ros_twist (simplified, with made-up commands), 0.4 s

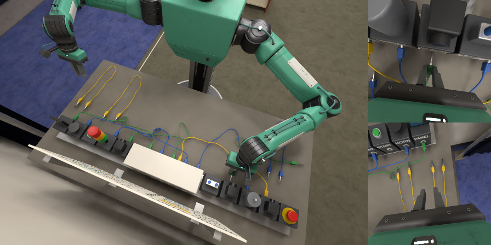R 471 -444 191, 25 1 -97, 0 -100 -1, 21. L 609 364 59, 26 0 -97, 0 -100 0, 14. Base. Camera 784 187 819, -38 -13 -91, -37 93 2

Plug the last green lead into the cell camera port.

right_twist: {linear: {x: 0.000, y: 0.000, z: 0.000}, angular: {x: 0.00, y: 0.00, z: 0.00}}
right_gripper: {position: 0.021}
left_twist: {linear: {x: 0.017, y: -0.001, z: 0.000}, angular: {x: 0.00, y: 0.00, z: 0.00}}
left_gripper: {position: 0.000}
cmd_vel: {linear: {x: 0.000, y: 0.000}, angular: {z: 0.000}}
